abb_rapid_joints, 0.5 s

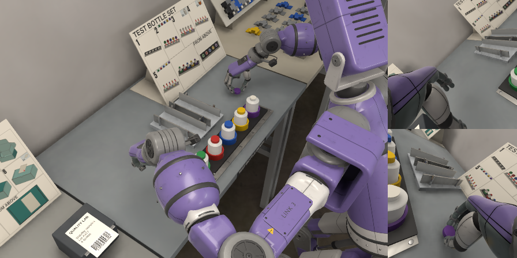R joints 87 66 -65 108 77 -53 0, 520 -228 30, 0 0 -100, 77 64 0, 19, tips 15 28 124, 23 64 126, 6 62 125, -10 40 60. L joints 124 91 -86 121 -95 62 -164, 451 346 152, 0 0 -100, -96 27 0, 80, tips 15 1 124, 24 -94 126, 6 -94 125, -10 -40 66. Torso joints 399. Base. Camera -17 792 922, 42 -58 -70, -81 -58 -1
T_ROB_R: MoveAbsJ [86.8,65.7,-64.5,107.9,76.9,-52.9,-0.5], vmax, fine, tool0;
T_ROB_R: g_MoveTo 19.5;
T_ROB_R: Set_thumb [15.1,28.4,124.0];
T_ROB_R: Set_index [23.4,64.1,125.7];
T_ROB_R: Set_middle [5.6,61.6,125.1];
T_ROB_R: Set_ring [-9.7,40.1,60.5];
T_ROB_L: MoveAbsJ [124.4,91.4,-86.5,121.2,-95.4,62.3,-163.6], vmax, fine, tool0;
T_ROB_L: g_MoveTo 79.5;
T_ROB_L: Set_thumb [15.2,0.6,124.2];
T_ROB_L: Set_index [24.0,-93.7,125.7];
T_ROB_L: Set_middle [6.1,-94.2,125.4];
T_ROB_L: Set_ring [-9.9,-39.8,65.7];
Set_torso [399.1];
Set_base [0.0,0.0,0.0];

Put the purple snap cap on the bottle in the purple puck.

T_ROB_R: MoveAbsJ [92.4,69.1,-59.4,121.9,82.1,-62.5,4.8], vmax, fine, tool0;
T_ROB_R: g_MoveTo 4.6;
T_ROB_R: Set_thumb [16.5,42.2,120.1];
T_ROB_R: Set_index [22.8,56.0,123.4];
T_ROB_R: Set_middle [6.2,56.8,122.8];
T_ROB_R: Set_ring [-9.8,41.9,56.1];
T_ROB_L: g_MoveTo 79.1;
T_ROB_L: Set_thumb [15.2,0.5,124.3];
T_ROB_L: Set_index [23.9,-93.0,125.6];
T_ROB_L: Set_middle [6.1,-94.4,125.4];
T_ROB_L: Set_ring [-9.9,-39.8,65.8];
Set_base [-0.2,0.2,0.0];
